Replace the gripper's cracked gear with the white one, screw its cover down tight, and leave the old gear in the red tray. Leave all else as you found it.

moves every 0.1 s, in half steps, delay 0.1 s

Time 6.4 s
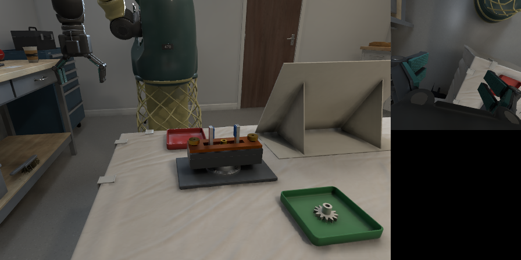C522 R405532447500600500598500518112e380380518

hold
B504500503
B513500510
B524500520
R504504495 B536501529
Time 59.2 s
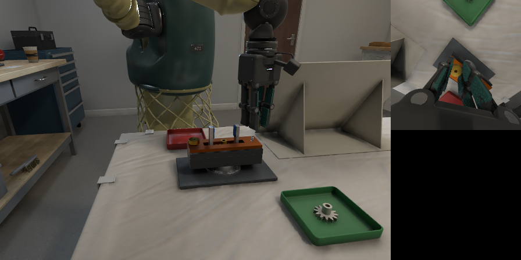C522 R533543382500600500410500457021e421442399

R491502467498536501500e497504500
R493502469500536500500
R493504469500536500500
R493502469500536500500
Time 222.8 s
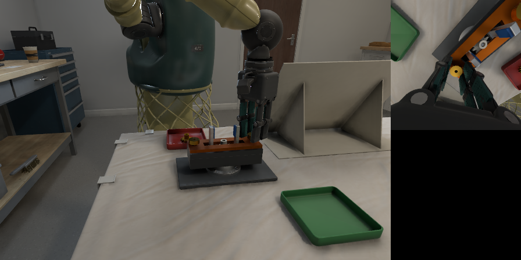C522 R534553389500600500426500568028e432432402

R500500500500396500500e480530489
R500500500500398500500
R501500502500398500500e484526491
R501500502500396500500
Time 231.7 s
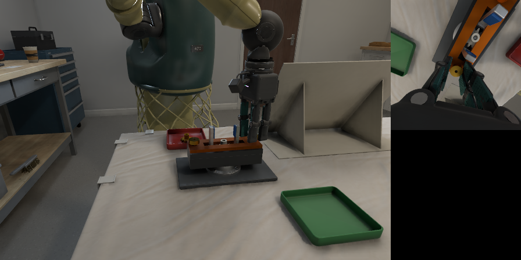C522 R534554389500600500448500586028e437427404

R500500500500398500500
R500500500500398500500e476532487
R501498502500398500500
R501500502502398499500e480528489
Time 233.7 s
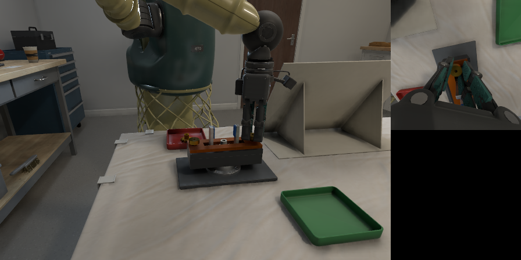C522 R534554390500600500464500407021e426444398

R500498500500532500500
R500498500500558500500
R500498500500584500500e505484504
R500498500500598500500
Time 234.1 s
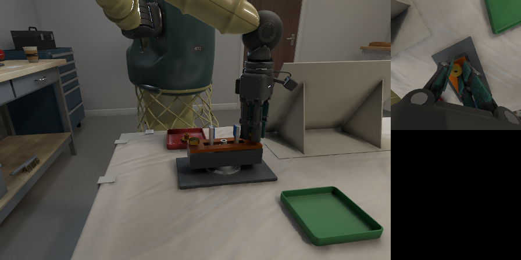C522 R534554390500600500429500430021e426443398

R500498500500602500500e512478506
R500498500498604501500e512480506
R500498500498602501500
R500498500500602500500e513474508
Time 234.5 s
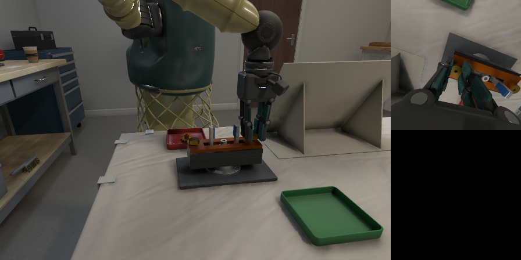C522 R534554389500600500400500491021e428440399

R500498500500602500500
R500498500498602501500e519472509
R500498500498604501500
R500498500500604500500e521470512
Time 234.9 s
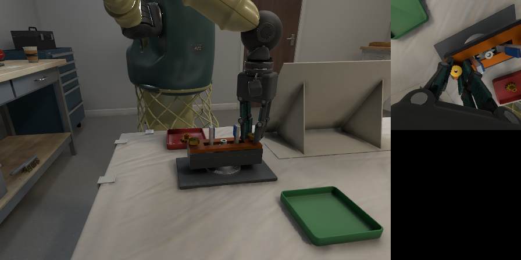C522 R534554390500600500430500572021e433432402

R500498500500602500500
R500498500500602500500e524470513
R501498502501602502500
R500498500501602502500e529466517
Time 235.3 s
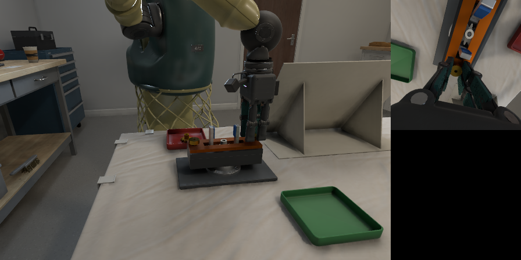C522 R534554390501600500492500600021e436427404

R502498499500602500500
R502500499500604500500e534464520
R500500500498602501500
R500500500500602503500e542462525
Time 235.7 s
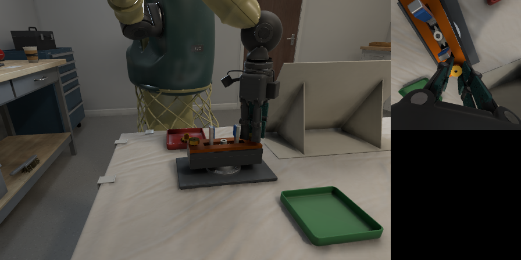C522 R534554390501600500572499570021e445417410

R500500500501604502500
R500500500500602500500e551460530
R500500500498602501500e556460534
R500500500498602501500
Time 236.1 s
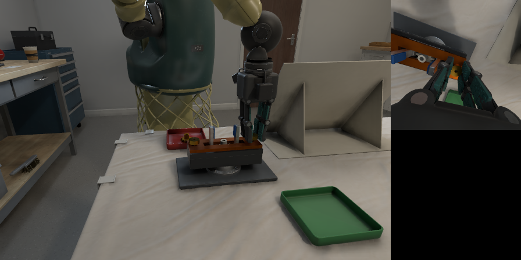C522 R534554390501600500600499498021e455409416

R500500500500602503500e559464539
R500500500500602503500
R500500500500602500500
R502500499500602500500e563474541
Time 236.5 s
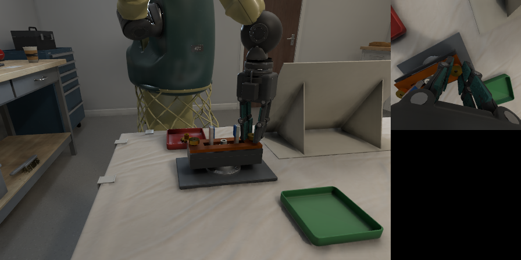C522 R534554390501600500576500435021e465403422

R502500499500602503500e563480541
R502500499500602503500
R502500499500602503500
R500500500498602501500e561488542
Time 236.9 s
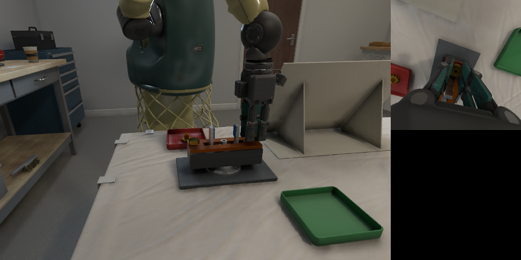C522 R534554390500600501497501400021e482398434

R500500500498602501500
R500500500498590501500
R500500500498568501500e568498548
R500500500498544501500e559500542
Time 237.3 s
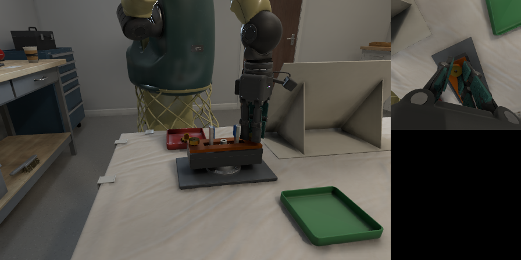C522 R534554390501600500440501420021e491396440

hold
hold
hold
R500498500501500502514
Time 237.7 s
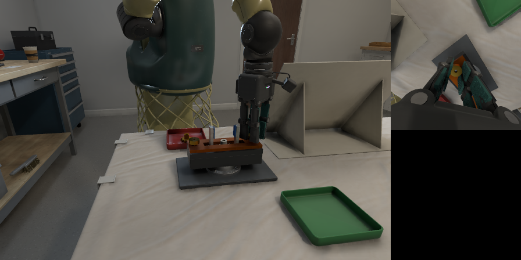C522 R534554390501600500430500429021e497396445

R500498500500500500507
R500500500498500501500
hold
hold
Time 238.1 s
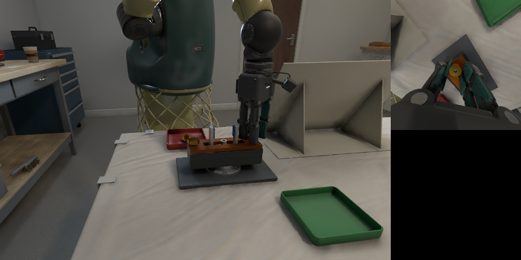C522 R534554389500600500429500429028e498396445

hold
R500500500500488500500e503500500
R500500500500466500500e505500504
R501500502500444500500e501500502
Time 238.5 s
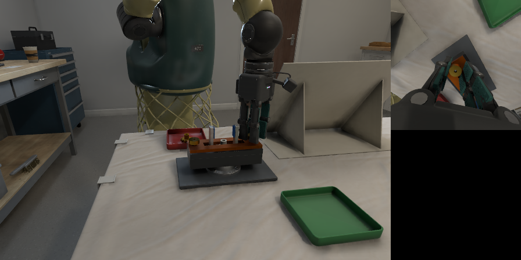C522 R534554389500600500435500424028e498396446

R501500502500426500500
R500498500500412500500
R497500500500404500500
R500500500500400500500
